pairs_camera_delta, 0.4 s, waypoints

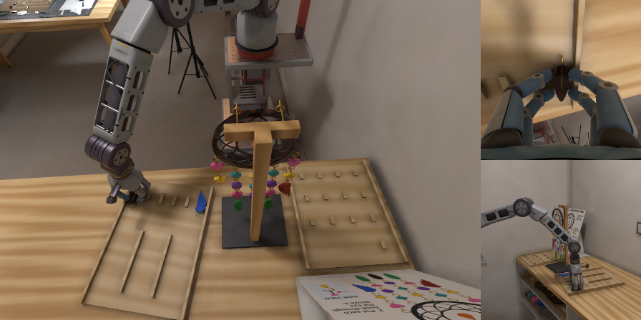R -355 112 800, -11 54 83, -98 -18 -2, 24, tips 19 -20 147, 18 20 147, -18 20 146, -18 -20 147. Base. Camera 1551, -2 -56 -83

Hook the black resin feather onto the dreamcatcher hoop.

position x=+7 y=+1 z=+0 rotation rx=-0.1 ry=+0.1 rz=+0.1 grip=+1 thumb thumb_x=+0 thumb_y=+1 thumb_z=+0 index index_x=+0 index_y=+1 index_z=+0 middle middle_x=+0 middle_y=+0 middle_z=+1 ring ring_x=+0 ring_y=+0 ring_z=+0 | base forward=+0 left=+0 turn_left=+0.0
